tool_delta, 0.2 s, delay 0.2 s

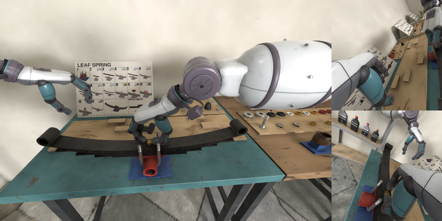R -53 302 304, -7 100 1, -97 -7 22, 7, tips 24 39 133, 27 77 135, 9 55 88. L -335 230 428, 19 97 18, -69 26 -68, 57, tips 21 -19 153, 30 -97 155, 6 -96 155. Base. Head -4 31. Camera 399, 0 52 86, 100 0 0

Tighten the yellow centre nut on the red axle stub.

R500501500500502465499t500501501i500500500m500500505 L500500500500500500499t500500500i500500500m500500500 B500500500
